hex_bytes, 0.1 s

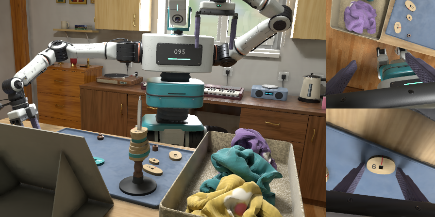R -506 492 1189, 31 95 -4, 13 0 99, 82. L 206 59 1252, 0 100 0, -100 0 -7, 128. Base. Camera 514, 1 25 97, 100 -4 0

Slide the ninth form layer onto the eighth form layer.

8038027F880080080083F800800800800800800000800800800
